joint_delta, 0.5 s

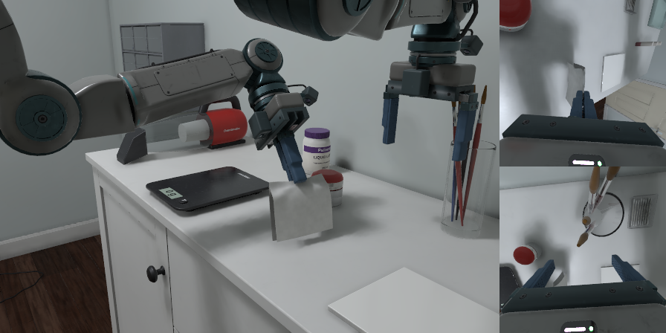R joints 49 -22 41 -14 -92 16, 718 17 155, 0 0 -100, 0 -100 0, 110. L joints 19 2 81 41 -103 -1, 564 129 102, -8 -61 -79, -11 -78 62, 2. Torso joints 907. Camera 137 -348 320, 55 78 -30, 82 -58 -1

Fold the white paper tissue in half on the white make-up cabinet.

L515580416588535440499
